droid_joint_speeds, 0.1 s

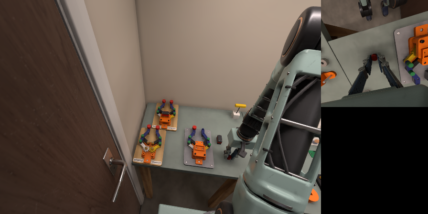R joints 16 40 -6 124 14 17 -34, 390 -141 825, 0 0 -100, 0 100 0, 21. Torso joints 400. Base. Camera -1 146 1536, 68 10 -73, 14 -99 0

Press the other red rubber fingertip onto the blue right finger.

[0.00, 0.00, 0.00, 0.00, 0.00, 0.00, 0.00, 0.90, 0.000, 0.000, 0.000, 0.00]
